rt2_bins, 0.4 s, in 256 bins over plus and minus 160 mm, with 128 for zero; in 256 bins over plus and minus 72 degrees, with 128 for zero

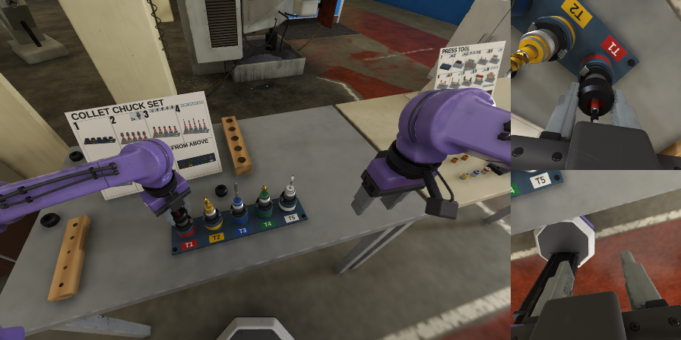R 356 -247 1104, 1 0 -100, 19 -98 0, 59. L 404 209 977, 0 0 -100, -74 67 0, 40. Base. Head 0 49. Camera 128 0 1471, 66 0 -75, 0 -100 0

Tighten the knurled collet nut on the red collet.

0 128 128 128 128 128 128 94 128 129 128 128 128 67 156 128 128 128 128 128
